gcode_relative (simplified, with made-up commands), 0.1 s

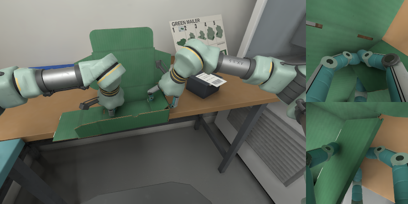R 566 -126 41, 41 25 -88, 7 -97 -24, 46, tips 0 -41 147, 20 11 145, -25 14 145. L 569 74 13, 42 12 -90, 47 82 32, 1, tips 0 8 144, -1 -2 141, -14 5 147. Base. Camera 106 -15 401, 77 -13 -62, -17 -99 0

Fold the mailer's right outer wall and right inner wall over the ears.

T1 G91 G1 X0.1 Y0.2 Z-1.8 A-1.0 B0.1 C0.0 S30.5
T2 G91 G1 X0.0 Y0.0 Z0.0 A0.0 B0.0 C0.0 S23.7
